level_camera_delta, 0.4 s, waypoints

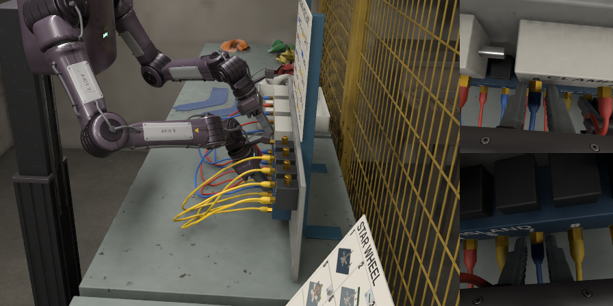R 116 702 1320, 55 83 11, -6 17 -98, 20. L 125 570 1431, 53 85 -4, -7 0 -100, 20. Base. Camera 771, 1 42 91, 100 -2 0

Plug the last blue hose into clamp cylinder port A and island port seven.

R482468494499503500500 L482470504500500499500 B500500500
